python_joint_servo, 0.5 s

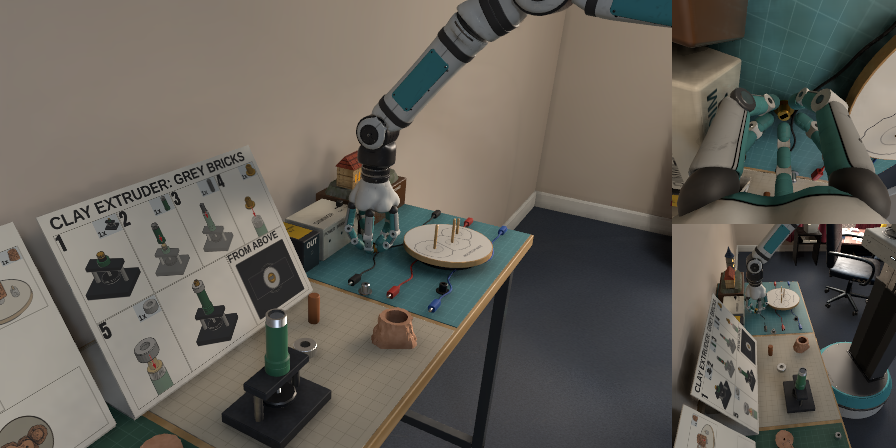R joints 10 74 67 0 39 -144, 688 -115 21, 0 0 -100, -69 72 0, 28, tips 0 -22 147, 21 -7 147, 13 18 146, -13 17 147, -21 -7 147. Torso joints 855. Camera 356 998 584, 32 -85 -41, -93 -36 2
arm.servo_j([0.181, 1.284, 1.172, -0.001, 0.680, -2.516])
arm.gripper.move(0.028)
arm.move_thumb(0.000, -0.022, 0.147)
arm.move_index(0.021, -0.007, 0.147)
arm.move_middle(0.013, 0.018, 0.146)
arm.move_ring(-0.013, 0.017, 0.147)
arm.move_little(-0.021, -0.007, 0.147)
torso.move(0.855)

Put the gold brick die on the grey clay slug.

arm.servo_j([0.182, 1.290, 1.167, -0.001, 0.680, -2.516])
arm.gripper.move(0.023)
arm.move_thumb(0.000, -0.018, 0.147)
arm.move_index(0.017, -0.006, 0.147)
arm.move_middle(0.011, 0.015, 0.146)
arm.move_ring(-0.011, 0.014, 0.147)
arm.move_little(-0.017, -0.006, 0.147)
